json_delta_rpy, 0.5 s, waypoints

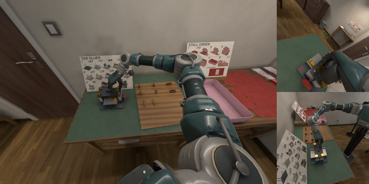R 594 -142 157, 1 0 -100, 9 100 0, 21, tips 15 28 124, 24 64 126, 7 64 125, -10 42 58, -21 41 53. Base. Head -30 47. Camera 123 -44 621, 59 -34 -73, -50 -86 0

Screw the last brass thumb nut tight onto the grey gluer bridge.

{"arm": {"position": {"x": -0.2, "y": -0.2, "z": 0.2}, "grip": 0.06, "thumb": {"thumb_x": 1.0, "thumb_y": 8.0, "thumb_z": -1.0}, "index": {"index_x": -1.2, "index_y": -4.9, "index_z": -1.0}, "middle": {"middle_x": 0.0, "middle_y": -1.5, "middle_z": -0.7}, "ring": {"ring_x": -0.1, "ring_y": -0.2, "ring_z": 0.6}, "little": {"little_x": 0.6, "little_y": 0.3, "little_z": -0.6}}}
